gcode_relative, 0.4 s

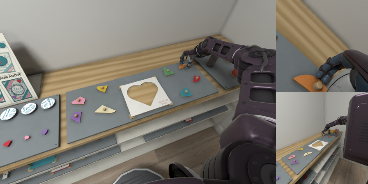R 564 -506 31, 0 0 -100, 100 0 0, 28, tips 13 19 105, 20 60 105, 5 60 105, -8 34 56, -17 33 50. Base. Head -22 52. Camera 121 -32 521, 57 -23 -79, -37 -93 0

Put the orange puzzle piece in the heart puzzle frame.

G91 G1 X1.0 Y-0.4 Z1.0 A0.0 B0.0 C0.0 S22.0
M100 (thumb) 0.2 6.0 -0.2
M100 (index) -0.1 -4.4 0.0
M100 (middle) 0.0 -5.2 -0.1
